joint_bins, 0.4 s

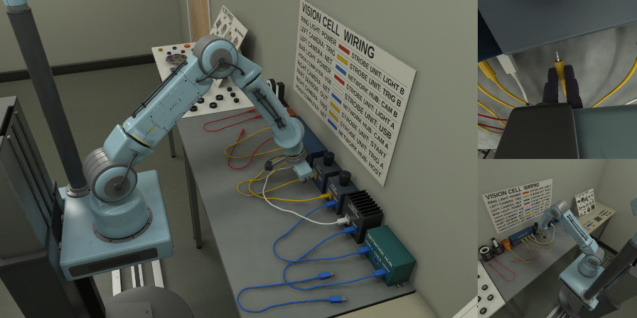R joints -15 47 -15 103 28 18 -27, 637 39 39, 31 -1 -95, -2 -100 1, 10. Torso joints 512. Base. Camera 164 -847 863, 22 76 -61, 96 -29 -1

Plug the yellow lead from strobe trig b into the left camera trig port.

127 130 127 123 125 132 127 1 128 128 128 128
